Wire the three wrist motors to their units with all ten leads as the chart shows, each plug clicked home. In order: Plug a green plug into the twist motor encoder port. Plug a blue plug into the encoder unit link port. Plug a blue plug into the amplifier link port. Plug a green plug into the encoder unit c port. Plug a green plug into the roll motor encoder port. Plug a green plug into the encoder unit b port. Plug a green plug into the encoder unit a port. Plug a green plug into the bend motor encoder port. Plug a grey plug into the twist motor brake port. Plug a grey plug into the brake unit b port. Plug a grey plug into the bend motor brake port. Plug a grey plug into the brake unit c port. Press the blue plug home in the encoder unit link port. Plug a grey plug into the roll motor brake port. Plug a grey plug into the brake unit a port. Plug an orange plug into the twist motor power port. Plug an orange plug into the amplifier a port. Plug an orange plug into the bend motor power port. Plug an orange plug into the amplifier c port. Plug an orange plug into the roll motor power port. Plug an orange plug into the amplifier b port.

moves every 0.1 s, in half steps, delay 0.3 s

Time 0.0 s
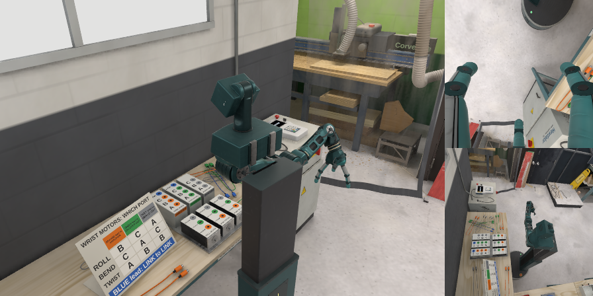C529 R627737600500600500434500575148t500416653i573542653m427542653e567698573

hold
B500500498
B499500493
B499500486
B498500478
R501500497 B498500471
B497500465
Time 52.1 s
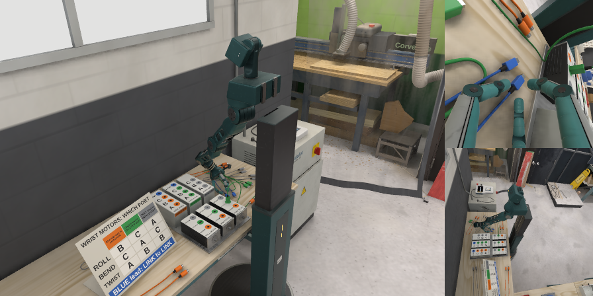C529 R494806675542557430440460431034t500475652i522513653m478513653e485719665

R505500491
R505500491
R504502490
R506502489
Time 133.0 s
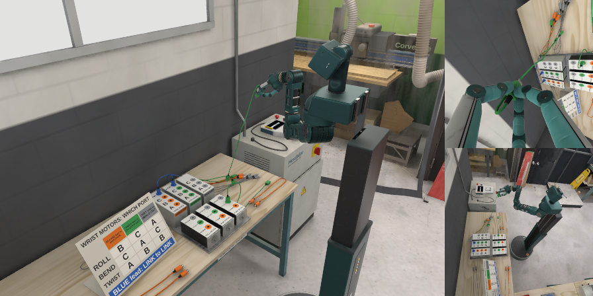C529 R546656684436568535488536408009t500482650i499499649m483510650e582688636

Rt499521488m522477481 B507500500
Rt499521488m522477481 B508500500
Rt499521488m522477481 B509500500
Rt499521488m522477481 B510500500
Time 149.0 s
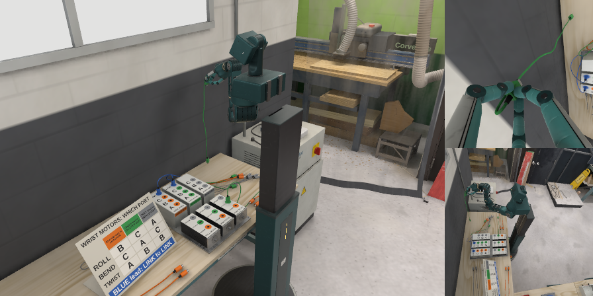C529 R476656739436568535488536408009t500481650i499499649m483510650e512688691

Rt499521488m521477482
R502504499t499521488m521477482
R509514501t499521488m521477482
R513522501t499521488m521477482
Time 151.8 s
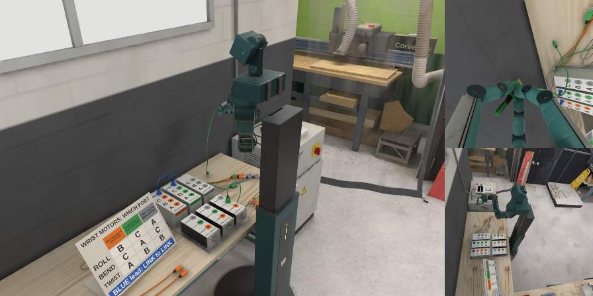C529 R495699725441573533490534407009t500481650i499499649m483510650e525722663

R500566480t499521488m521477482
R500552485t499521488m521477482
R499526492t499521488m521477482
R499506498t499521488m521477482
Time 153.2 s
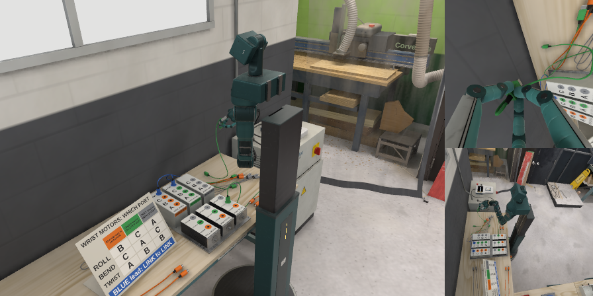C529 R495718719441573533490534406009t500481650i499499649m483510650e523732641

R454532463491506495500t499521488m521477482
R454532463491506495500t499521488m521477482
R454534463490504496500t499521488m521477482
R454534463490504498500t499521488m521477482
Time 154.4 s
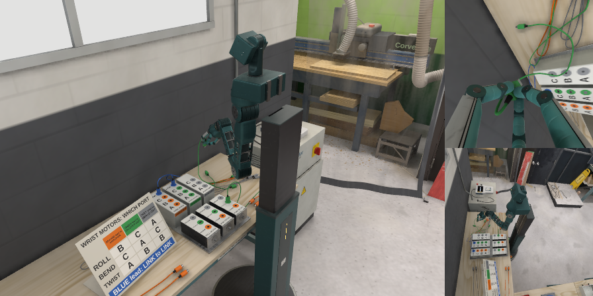C529 R469738698451583525483519403010t500481650i499499649m483510650e517736621

R462532460496502495500t499521488m521477482
R459532459496502495500t499521488m521477482
R460534456497502497500t499521488m521477482
R460534456498502496500t499521488m521477482
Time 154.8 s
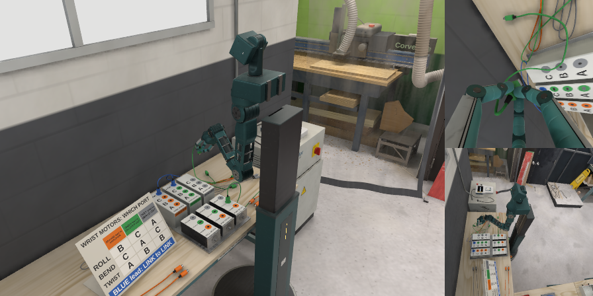C529 R461745689454586523482516403010t500481650i499499649m483510650e518737617

R462534455498502496500t499521488m521477482
R465534456498502496500t499521488m521477482
R465534456499502498500t499521488m521477482
R465534456501502497500t499521488m521477482
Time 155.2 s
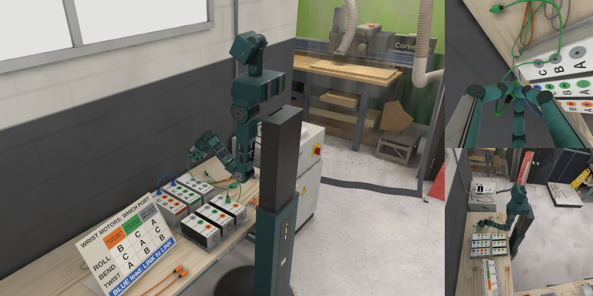C529 R452752680457588522481515403010t500481650i499499649m483510650e519737615

R466534454t499521488m521477482
R466532456502502499500t499521488m521477482
R466532456502502499500t499521488m521477482
R467534453504502498500t499521488m521477482
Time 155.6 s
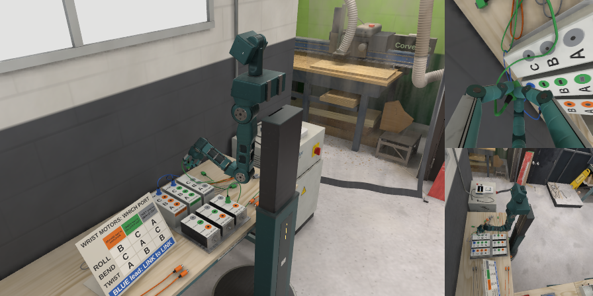C529 R445759671460589523479515403010t500481650i499499649m483510650e520737615

R467534451504500498500t499521488m521477482
R469528457504500500500t499521488m521477482
R478520468504500500500t499521488m521477482
R488514481t499521488m521477482
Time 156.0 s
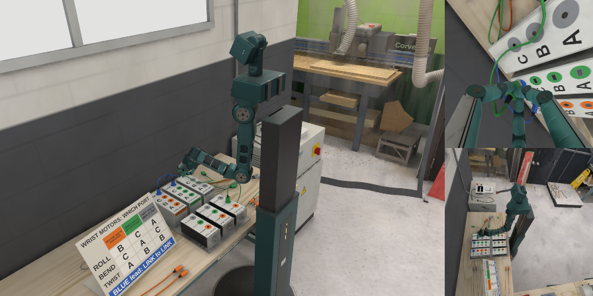C529 R438767661461588526478518404010t500481650i499499649m483510650e518737615

Rt499521488m521477482
Rt499521488m521477482
R500500500t499521488m521477482
Rt499521488m521477482
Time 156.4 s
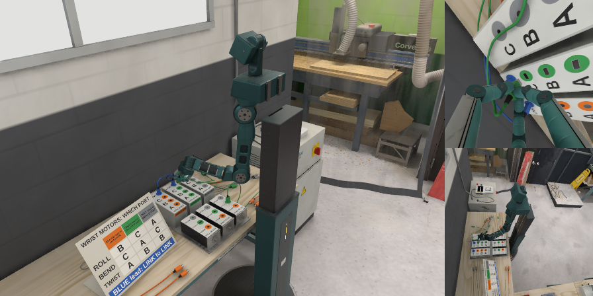C529 R433771654461588529478521405010t500481650i499499649m483510650e516737615

R499502498t499521488m521477482
R498506496499500498500t499521488m521477482
R498512496500502496500t499521488m521477482
R496514495500502496500t499521488m521477482
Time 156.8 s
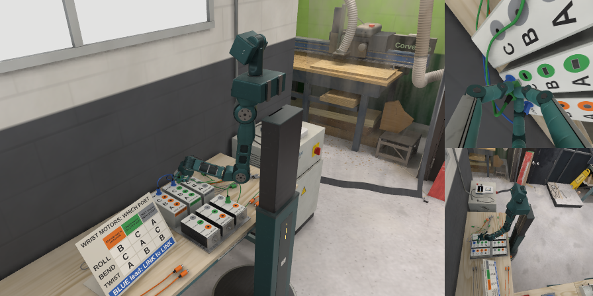C529 R433772654461588528478521405010t500481650i499499649m483510650e516737615

R496514495500500496500t499521488m521477482
R496512495498500496500t499521488m521477482
R498510496498500496500t499521488m521477482
R499510498t499521488m521477482
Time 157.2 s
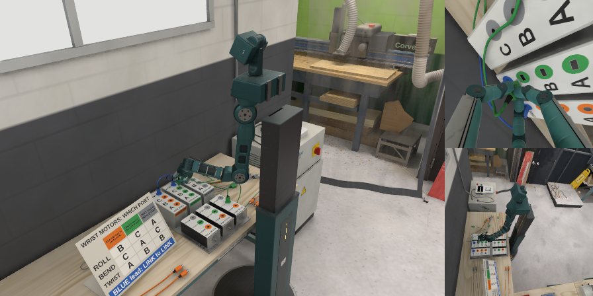C529 R432774653464589528477521405010t500481650i499499649m483510650e515737615

R500508500t499521488m521477482
R498506501t499521488m521477482
R500506500t499521488m521477482
Rt499521488m521477482
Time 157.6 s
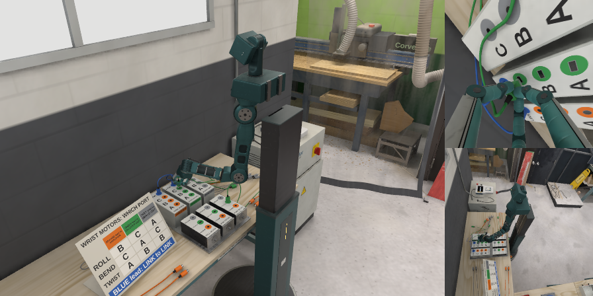C529 R432776652466590528478521405010t500481650i499499649m483510650e513736615

Rt499521488m521477482
Rt499521488m521477482
Rt499521488m521477482
Rt499521488m521477482
R501500502t499521488m521477482
R502500504t499521488m521477482
Rt499521488m521477482
R500502500t499521488m521477482
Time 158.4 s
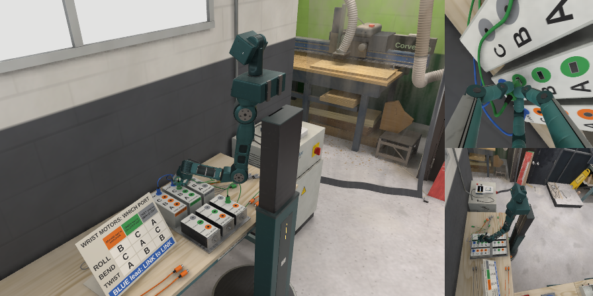C529 R432777652466590528478521405010t500481650i499499649m483510650e513736615

Rt499521488m521477482
R500504500t499521488m521477482
Rt499521488m521477482
R500504500t499521488m521477482
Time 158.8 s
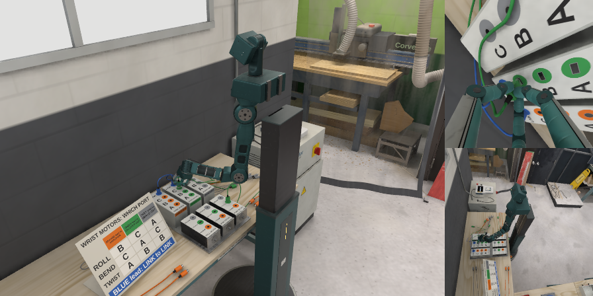C529 R432777652466590528478521405010t500481650i499499649m483510650e514736615

Rt499521488m521477482
R500504500t499521488m521477482
R500504500t499521488m521477482
R500506500t499521488i497498498m521477482
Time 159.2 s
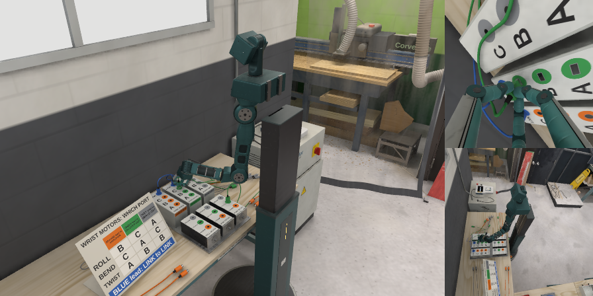C529 R432778652465590528478521405010t500482650i499499649m483510650e514736615

Rt499521488i497498498m521477482
Rt499521488m521477482
Rt498521488i497498498m521477482
Rt498521488i497498498m521477482
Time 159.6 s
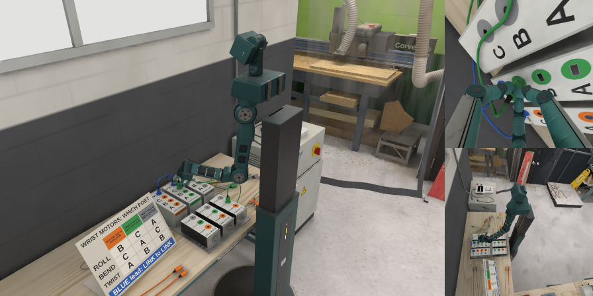C529 R432779652465589528478521405010t500482650i499499649m483510650e514736615

Rt498521488i497498498m521477482
Rt498521488i497498498m521477482
Rt498521488i497498498m521477482
R498506501t498521488i497498498m521477482
R498508501t498521488i497498498m521477482
R500508500t498521488i497498498m521477482
R500508500t498521488i497498498m521477482
Rt498521488i497498498m521477482
R498510501t498521488m521477482
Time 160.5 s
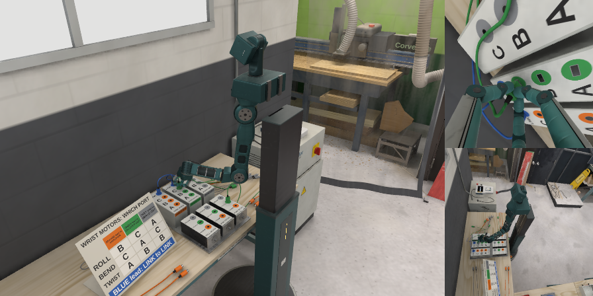C529 R432779652465589528478521405010t500482650i499499649m483510650e514736615

Rt498521488m521477482
R500512500t498521488m521477482
Rt498521488m521477482
R501512502t498521488m521477482
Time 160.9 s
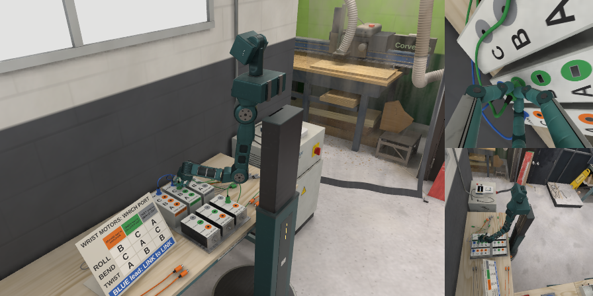C529 R432779652465589528478522405010t500482650i499499649m483510650e514736615

R499512503t498521488m521477482
R498514501t498521488m521477482
R498514501t498521488m521477482
R499514503t498521488m521477482
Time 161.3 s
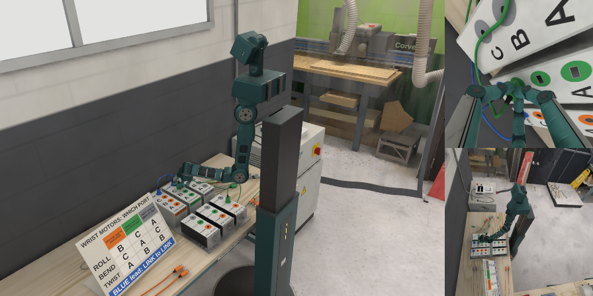C529 R432780652465589528478522405010t500482650i498499649m483510650e514736615

Rt498521488m521477482
R500514500t498521488m521477482
Rt498521488m521477482
R501516502t498521489m521477483
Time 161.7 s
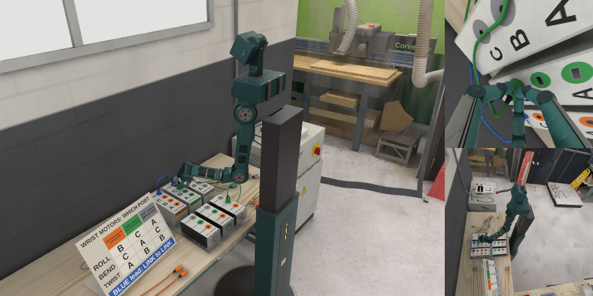C529 R432781652465589528478522405010t500482650i499499649m483510650e514736615

Rt498521489m521477483
Rt498521489m521477483
Rt498521489m521477483
Rt498521489m521477483
R501514502t498521489m521477483
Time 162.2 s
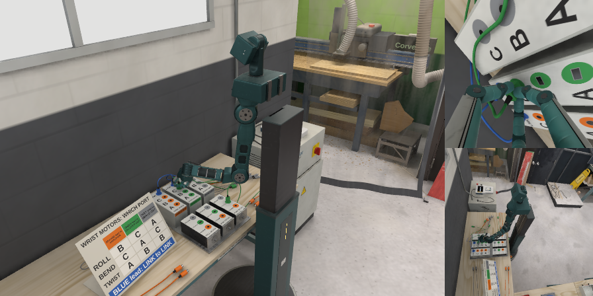C529 R432781652464589529478522405010t500482650i499499649m483510650e514736615

R501512502t498521489m521477483
R501510502t498521489m521477483
R499508503t498521488m521477482
R501506502t498521488m521477482
R501504502t498521488m521477482
R501502502t498521488m521477482
R501500502t498521488m521477482
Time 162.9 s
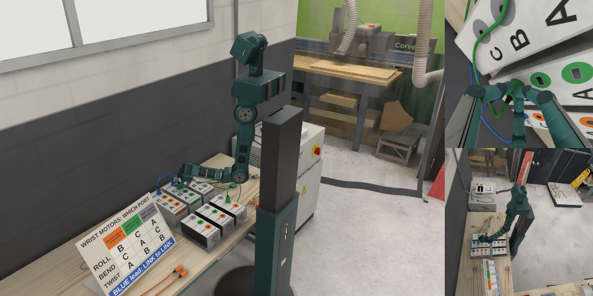C529 R432781652465589528478522405010t500482650i499499649m483510650e514737615

R500498500t498521488m521477482
R500496500t498521488m521477482
Rt498521488m521477482
R501494502t498521488m521477482
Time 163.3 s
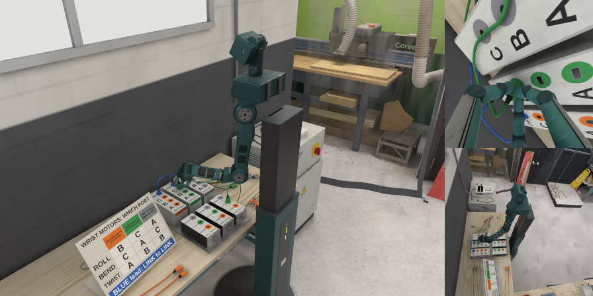C529 R432781652465590528478521405010t500482650i499499649m483510650e514737615

Rt498521488m521477482
R500492500t498521488m521477482
Rt498521488m521477482
R502500499500500500500t498521488m521477482
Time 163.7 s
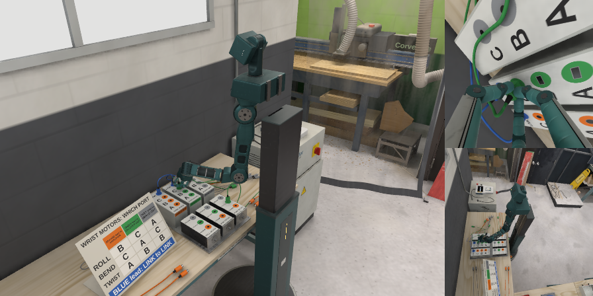C529 R432780652466590528478521405009t500482650i499499649m483510650e514737615

Rt498521488m521477482
Rt498521488m521477482
Rt498521488m521477482
Rt498521488m521477482
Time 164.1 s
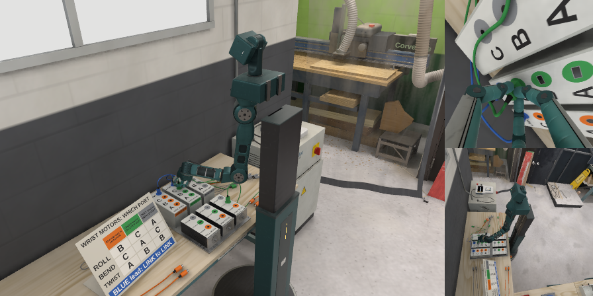C529 R432780653466590528478521405009t500482650i499499649m483510650e514736615

Rt498521488m521477482
Rt499516492i498498499m518486488
R501498502496500495500t500506498i499499500m506494497
R501496502492500492500t500499500i501500500m500500501
R498498501495500493500t500499500i501501500m499500500
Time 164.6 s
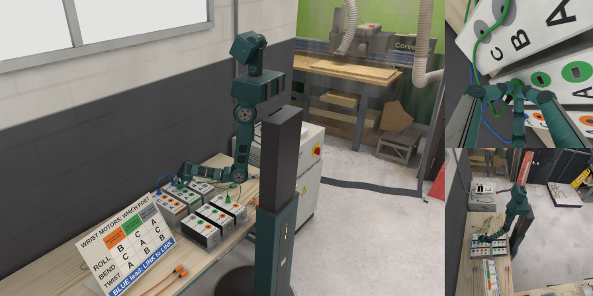C529 R432780652466590528478521405010t500482650i499499649m483510650e514736615

Rt500499499i502501499m499501499
R500500500t500498499i503502500m499501499
Rt500497499i504502500m497501499
Rt500497500
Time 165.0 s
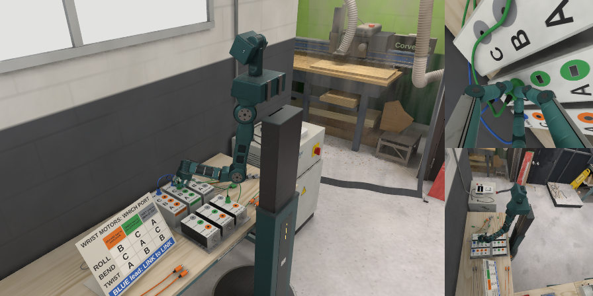C529 R432780652470592525479519404012t500479651i499500649m481511651e512736615

Rt500499500m498501500
Rt500499501i508504502m499501501
R500498500t500500502i513508503m499500502
R502492499i516509503m500500502
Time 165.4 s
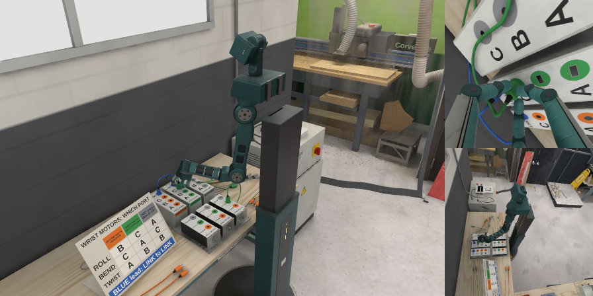C529 R432780652470592525479519404018t500476650i503502649m479512650e511736615

R502486499t500500501i512507502m501499501
R502484499
R504482498t500497500i506503500m499501500
R506472493t500496500m498501500
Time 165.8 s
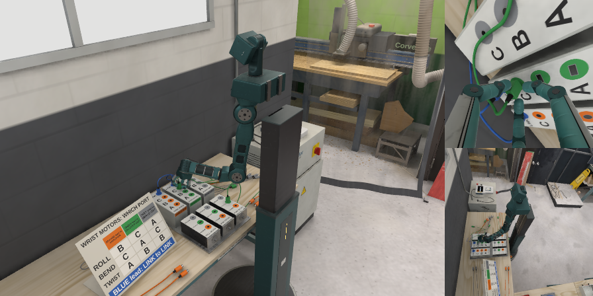C529 R432779652470592525479519404029t500476652i516509652m478513652e511736615

R511464489
R512460488
R513460490
R513462490
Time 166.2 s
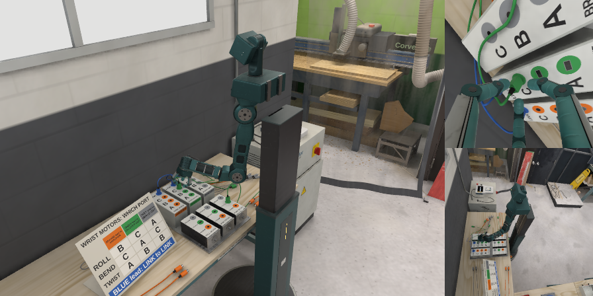C529 R433774651470592525479519404037t500473652i523513652m477513652e512736615

R513462490
R512462488
R511464489
R506478493
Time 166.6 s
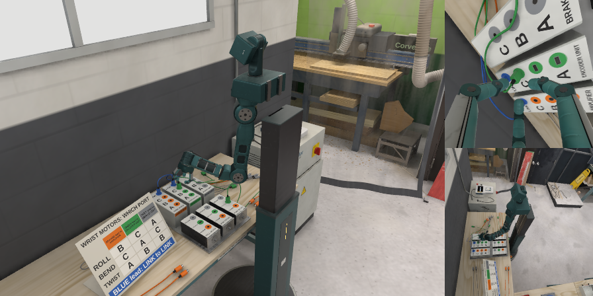C529 R436765649470592525479519404038t500472652i524514652m476514652e513736615

R502492499
hold
hold
R503500503497504503500
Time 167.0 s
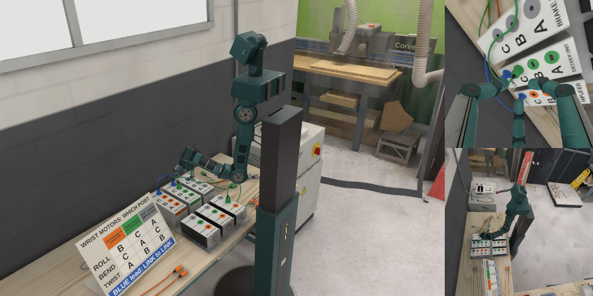C529 R438759647470592525479519404038t500472652i524514652m476514652e512736614

R508498508492510508500
R514496514490518513500
R517494519487522516500
R517494521485524517500
R517494521485524517500
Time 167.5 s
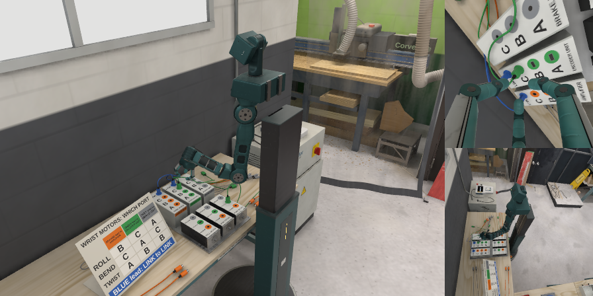C529 R439759648468592524475516404038t500472652i524514652m476514652e513736615

R516498522487524516500
R512500523486524514500
R511502526486526514500
R512504528486526514500
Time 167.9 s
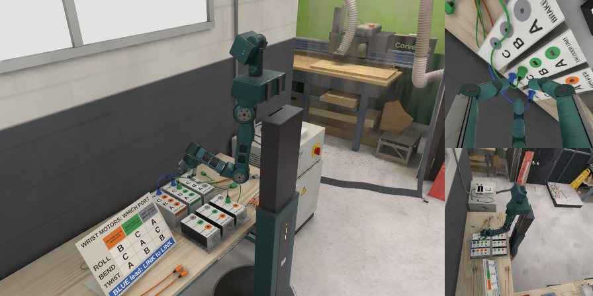C529 R442758652461590520458502409038t500472652i524514652m476514652e515737615

R509506527486526514500
R509506527488526514500
R507508527488526514500
R507510527486526514500
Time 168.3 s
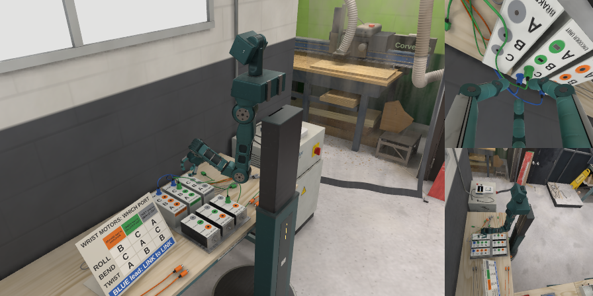C529 R445758658455587519443488419038t500472652i524514652m476514652e517737615

R507510527486526514500
R507510527486526514500
R505512528486524514500
R505514528486524514500
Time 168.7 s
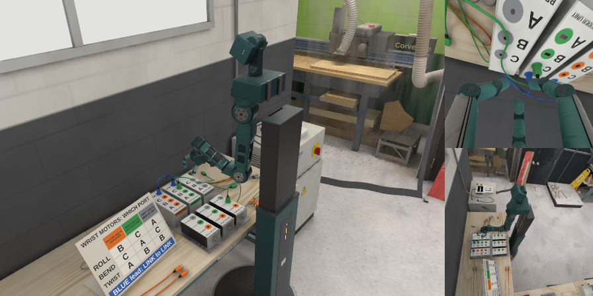C529 R446760663449584520431474433038t500472652i524514652m476514652e517737616

R505514528486526514500
R506514530486526514500
R506514530486526514500
R507514527486526514500
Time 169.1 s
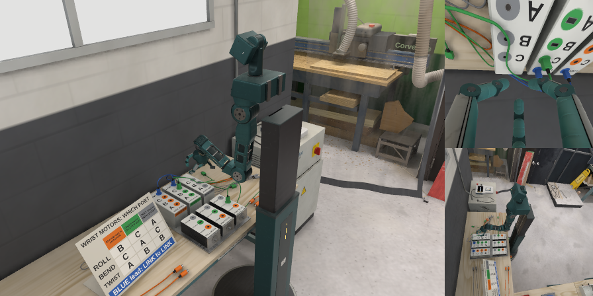C529 R447763669444580521423460449038t500472652i524514652m476514652e517737617

R505514528486526514500
R505516528486524514500
R505516528486524514500
R508516529486526514500
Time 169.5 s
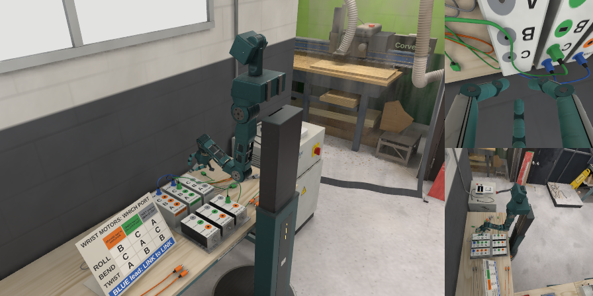C529 R448766675440576524421448470038t500472652i524514652m476514652e516737618

R509516531486526514500
R509518531486524514500
R510518528486524514500
R510518528487526516500
